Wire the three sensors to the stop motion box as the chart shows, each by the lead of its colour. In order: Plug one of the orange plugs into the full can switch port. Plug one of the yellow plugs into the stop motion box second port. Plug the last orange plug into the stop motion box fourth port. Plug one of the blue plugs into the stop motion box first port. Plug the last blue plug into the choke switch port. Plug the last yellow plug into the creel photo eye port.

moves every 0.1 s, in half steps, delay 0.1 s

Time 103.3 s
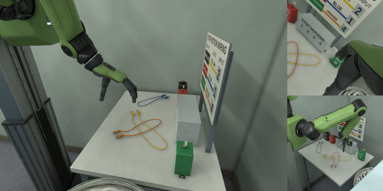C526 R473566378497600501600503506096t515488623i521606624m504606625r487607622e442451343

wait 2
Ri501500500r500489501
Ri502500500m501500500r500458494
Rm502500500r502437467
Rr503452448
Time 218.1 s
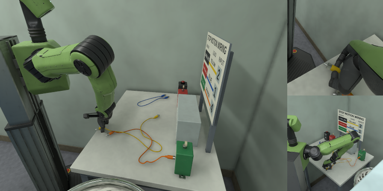C526 R441630416491599494469502595002t518534606i518557608m507544564r490542557e464519358

R500444498e503448506
R500448496m500501499r500501499e500452502
R499450494e500454500
R499452494e500456500
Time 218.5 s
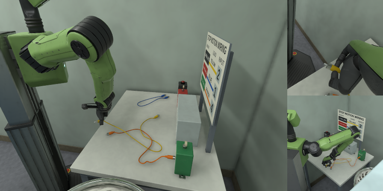C526 R441619417491599494468502595002t518534606i518557608m506545563r490543556e464508359

R499450494e500454500
R500450496e500454500
R500456496e500458498
R498468496e497468494
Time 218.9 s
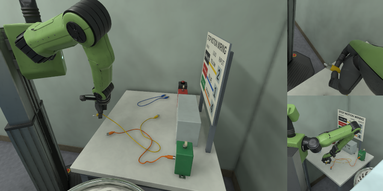C526 R441610417491599494468503595002t518534606i518557608m506545563r490543556e464499358

R500484496
hold
hold
hold
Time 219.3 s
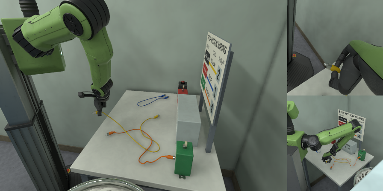C526 R441608416491599495469502595002t518534606i518557608m506545563r490543556e464497358

hold
hold
R506500501502506496500
R516500503505512493500
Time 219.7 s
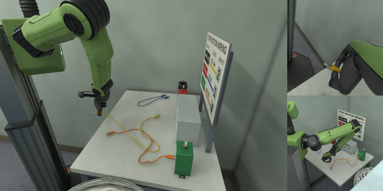C526 R442608416492600495470503595002t518534606i518557608m506545563r490543556e463497357

R522500502509518491500
R524502500509524489500
R524502500511530493500
R524502500512534497500
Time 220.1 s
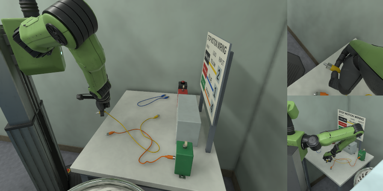C526 R447608417498600503486497599002t518534606i518557608m506545563r490543556e455503346

R522500502512536501500
R520500502512536503500
R516500503513536507500
R514500501511538509500
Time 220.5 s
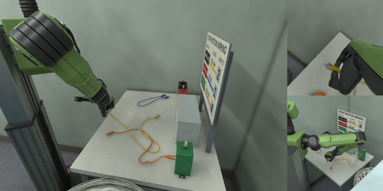C526 R451608417497599512513488598002t518534606i518557608m506545563r490543556e444511335

R514502501511536509500
R512502501513536509500
R512504499515536511500
R512502501515536511500
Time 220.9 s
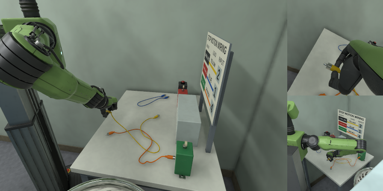C526 R454609418494597523540481590002t518534606i518557608m506545563r490543556e433520329

R514502501515534509500
R514502501517534509500
R514504501519534508500
R514504501519534508500
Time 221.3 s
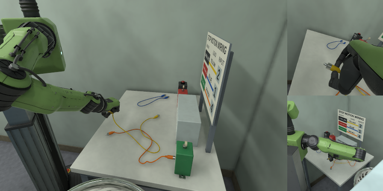C526 R457609418495593536562475574002t518534606i518557608m506545563r490543556e419531325

R514506503519534506500
R514506505519534506500
R516506505519534506500
R516506503519532506500
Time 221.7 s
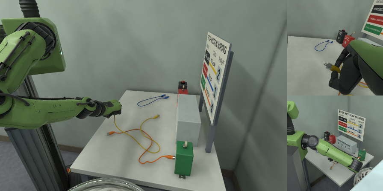C526 R460610419501587549579470553002t518534606i518557608m506545563r490543556e405544325

R518506504521532508500
R518506504521534508500
R519508506519534508500
R519510506519534508500
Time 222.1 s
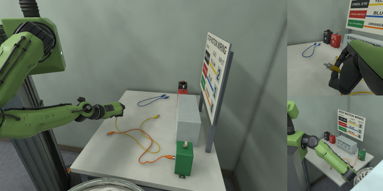C526 R464611421509580560591469527002t518534606i518557608m506545563r490543556e392557331

R521510508519532508500
R523508510519532510500
R525510510517532513500
R525510510517532513500
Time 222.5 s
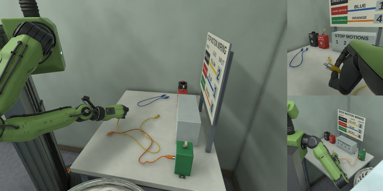C526 R469613423519572567597474501002t518534606i518557608m506545563r490543556e382570341

R527510512515532515500
R527510514516532517500
R527510514516532517500
R529512511514532519500
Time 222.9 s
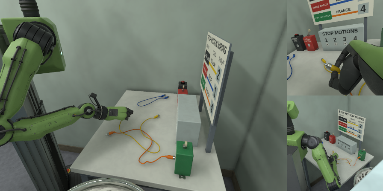C526 R475615425527566570596487475002t518534606i518557608m506545563r490543556e378582354

R529512509512530521500
R531510509512530523500
R531508511512530523500
R533508511510528525500
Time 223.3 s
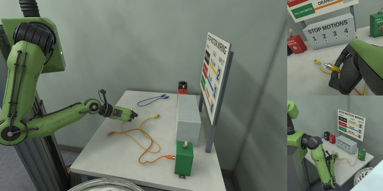C526 R482617427532564570589505455002t518534606i518557608m506545563r490543556e380590367

R533508511506528526500
R533508511507528528500
R535508511505526530500
R535508511503526530500
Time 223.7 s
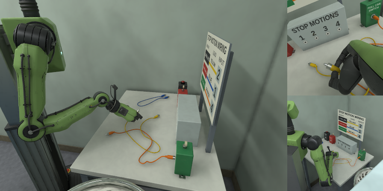C526 R489619430532567567575525439002t518534606i518557608m506545563r490543556e390597379

R535508511503524530500
R535508511501524532500
R533506511499522532500
R531504511499522532500
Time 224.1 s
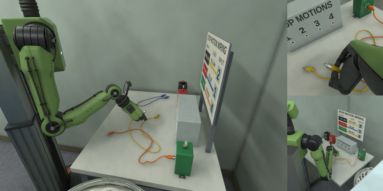C526 R495621432527573563556541428002t518534606i518557608m506545563r490543556e404599391

R531504509499522532500
R531504509497520534500
R531506509497522534500
R531506509497524532500
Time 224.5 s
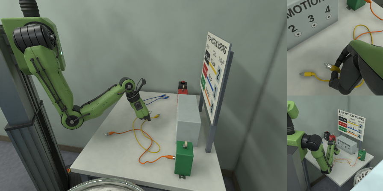C526 R501622434518579559532552421002t518534606i518557608m506545563r490543556e421597401

R533506509499524528500
R535506511498528526500
R535508511500532522500
R537510513500534518500
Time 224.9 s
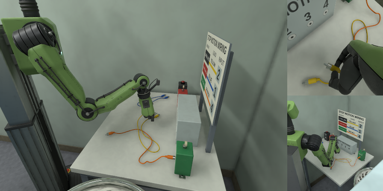C526 R508624437514582556505555417002t518534606i518557608m506545563r490543556e434592408

R535512513501530514500
R535510511501528508500
R531508507500524502500
R525504506502518500500
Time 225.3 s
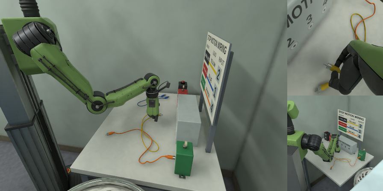C526 R516626439519583553484556419002t518534606i518557608m506545563r490543556e443586413

R514502503
hold
hold
hold
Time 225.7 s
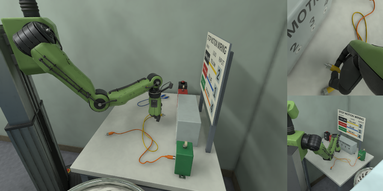C526 R518627439521582552481556419002t518534606i518557608m506545563r490543556e444585414

hold
hold
hold
hold
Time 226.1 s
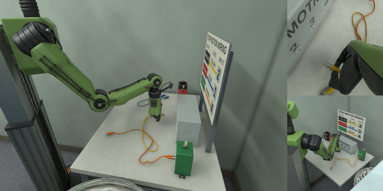C526 R518627439521582552481556419002t518534606i518557608m506545563r490543556e444585414

hold
hold
hold
hold
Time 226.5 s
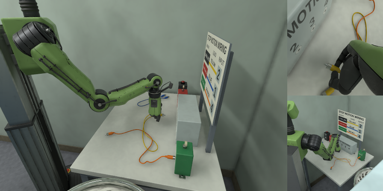C526 R518627439521582552481556419002t518534606i518557608m506545563r490543556e444585414

hold
hold
hold
hold
R506500499500502500500
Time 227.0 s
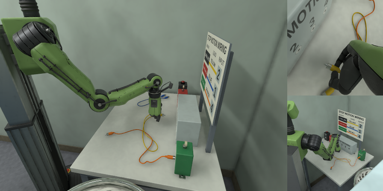C526 R518627439521582552481556419002t518534606i518557608m506545563r490543556e444585414

R516500497
R524498494498502500500
R527498492498502500500
R529500491
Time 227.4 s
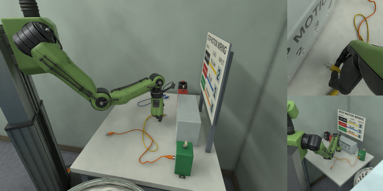C526 R522627438522583551480555419002t518534606i518557608m506545563r490543556e448583414

R530500493498502498500
R528500493
R526500494
R524500494
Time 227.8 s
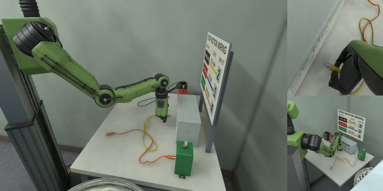C526 R528627437523583551479555419002t518534606i518557608m506545563r490543556e452579414

R518502494
R514500497
R510500497500502500500
hold
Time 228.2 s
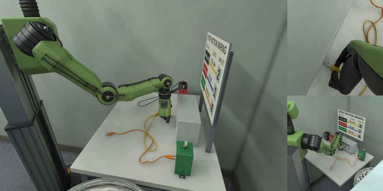C526 R531627436523583550479555419002t518534606i518557608m506545563r490543556e455576414

hold
hold
hold
hold
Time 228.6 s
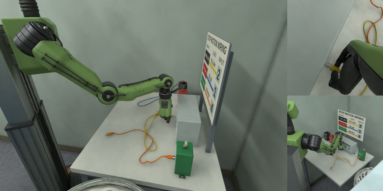C526 R532627436523583550479555419002t518534606i518557608m506545563r490543556e455576414

hold
hold
hold
hold
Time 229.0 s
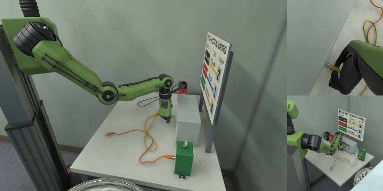C526 R532627436523583550478555419002t518534606i518557608m506545563r490543556e455576414

R502500502t501510495i502490493
R504500502500500502500i502489493
R504498502t501512495i502488493
R504498500500500502500
R504498498
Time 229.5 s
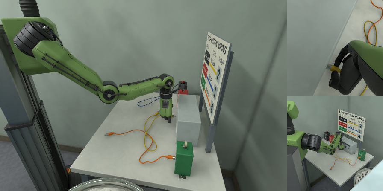C526 R532627436522584550478554419001t516534606i525555607m506545563r490543556e456575415

R504498498500500502500
R504500500t505512494
hold
R502500500
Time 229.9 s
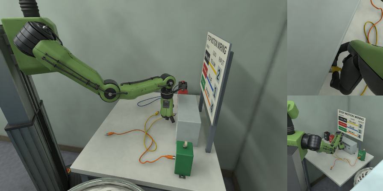C526 R533627436521584550477554419000t516534607i527554607m506545563r490543556e458574415

R502498500
R504500500t506512493i495489493
R504500500
R504500498
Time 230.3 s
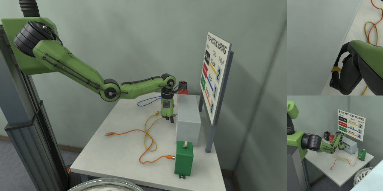C526 R533627436521584550477554419001t516534607i519556608m506545563r490543556e458573415

R506500497i502489494
R506500499500500500500
R506500499
R502500500
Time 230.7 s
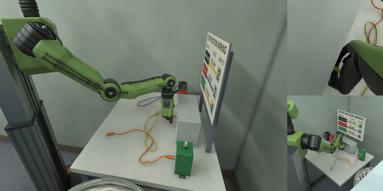C526 R534627436521584550477554419002t519534606i522556608m506545563r490543556e458573415

hold
Rt503512494i499488492
hold
hold
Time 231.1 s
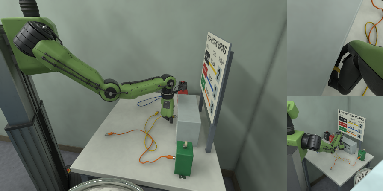C526 R534627436522584550477554419002t519534606i522556608m506545563r490543556e458573415

hold
hold
hold
hold
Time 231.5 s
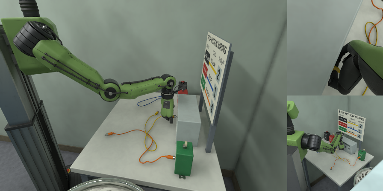C526 R534627436522584550477554419002t519534606i522556608m506545563r490543556e458573415

hold
hold
hold
R502498500
hold
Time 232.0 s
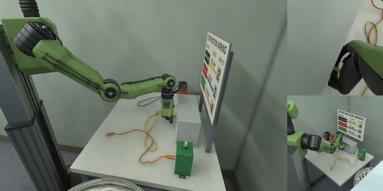C526 R534627436522584550477554419002t519534606i522556608m506545563r490543556e458573415

hold
hold
hold
hold
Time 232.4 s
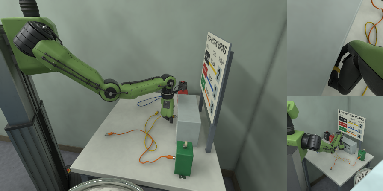C526 R534627436522584550477554419002t519534606i522556608m506545563r490543556e458573415

R504498502
hold
R506498501
R508498501
hold
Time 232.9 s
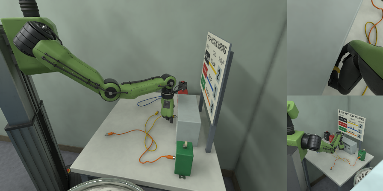C526 R534627436521584550477554419002t519534606i522556608m506545563r490543556e458573415

R508496499
R510498499
R512498499
hold
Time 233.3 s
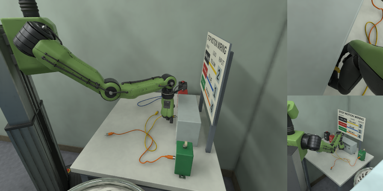C526 R534627436521584550477554419002t519534606i522556608m506545563r490543556e459572416

R512496497
R514498497
R514498499
R516496501
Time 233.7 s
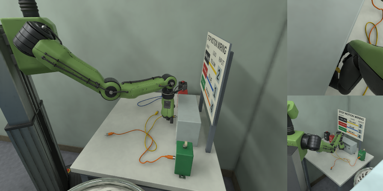C526 R534627435521584550477554419002t518534606i522556608m506545563r490543556e459572415

hold
R518496500
hold
R518496498
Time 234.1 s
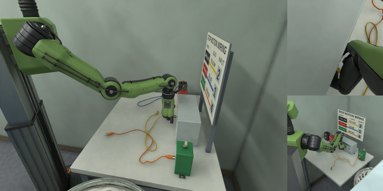C526 R535627436521584550477554419001t518534606i522556608m506545563r490543556e460571416

R518496498
R520496498
hold
Rt502512494i499489493
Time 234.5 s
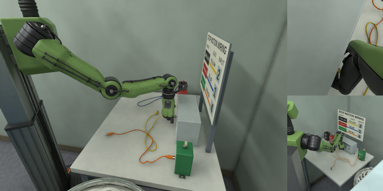C526 R535627435521584550477554419001t517534606i522556608m506545563r490543556e460571416

hold
hold
R516496501
hold
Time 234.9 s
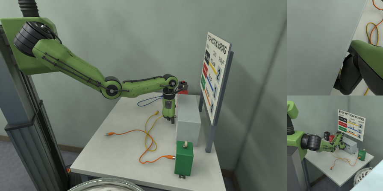C526 R535627435521584550477554419001t515535606i523556608m506545563r490543556e460570416

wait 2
R516494501
hold
R516492503
hold
R516492503
hold
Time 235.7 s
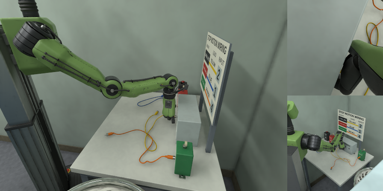C526 R536627435521584550477554419001t515535605i523557608m506545563r490543556e461570416

Rt505510495i498487493
hold
hold
hold
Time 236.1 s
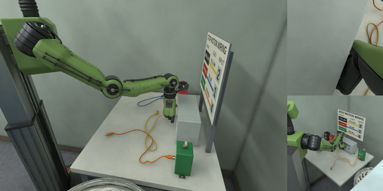C526 R537626436522584550477554419001t515535605i518557608m506545563r490543556e461569416

hold
hold
hold
hold
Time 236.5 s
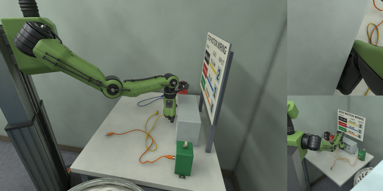C526 R537626436521584550477554419001t516535605i518557608m506545563r490543556e461569416

hold
hold
hold
hold
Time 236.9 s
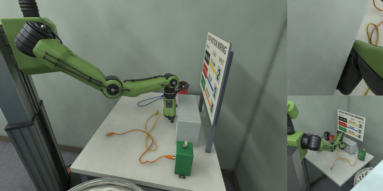C526 R537626435521584550477554419001t516535605i518557608m506545563r490543556e461569416

hold
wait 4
Rt504510496i503487492
hold
hold
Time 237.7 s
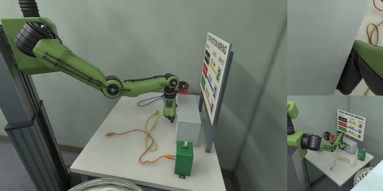C526 R537626435521584550477554419001t515535606i518557608m506545563r490543556e461569416

hold
hold
hold
hold
hold
